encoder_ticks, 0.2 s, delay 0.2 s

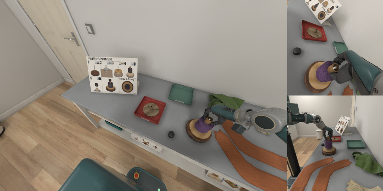R joints 88 70 -99 114 89 -41 -6, 500 -185 155, 3 3 -100, 67 74 4, 21, tips 15 29 124, 23 66 125, 6 64 125, -11 42 56, -22 41 51. Torso joints 691. Base. Camera 124 29 631, 60 29 -75, 43 -90 0
3051,2848,916,3342,3057,1583,1978,21,15,29,124,23,66,125,6,64,125,-11,42,56,-22,41,51,691,0,0,2048

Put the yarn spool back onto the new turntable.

3033,2845,910,3338,3042,1602,1979,6,16,41,121,22,57,122,6,60,124,-11,43,56,-21,41,51,692,0,0,2048
